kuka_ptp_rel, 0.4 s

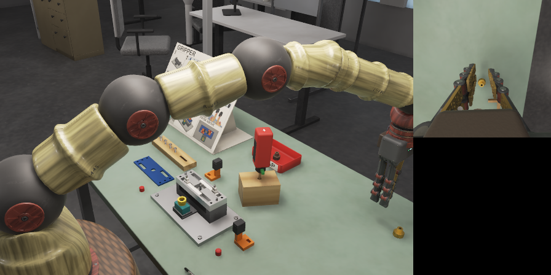R joints 23 59 11 43 0 68 -105, 784 -317 93, -1 0 -100, 99 -14 -1, 28. Torso joints 256. Camera -100 -562 735, 60 61 -51, 71 -70 0

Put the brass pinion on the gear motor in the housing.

PTP_REL {A1 3.95, A2 7.33, A3 -2.87, A4 -6.55, A5 0.24, A6 2.31, A7 -4.09}
